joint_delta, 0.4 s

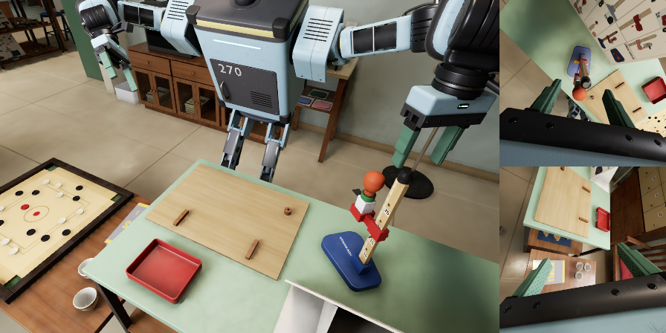R joints -23 96 57 131 114 -47 -79, 428 -243 305, 37 66 -66, 73 24 64, 110. L joints -19 121 50 67 109 -97 40, 522 542 367, 4 0 -100, 61 -79 2, 70. Torso joints 418. Base. Camera 988 425 638, -71 -31 -63, -43 90 4

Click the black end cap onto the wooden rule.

R499501499497502501497500 L639256515672421565464500 B500500500
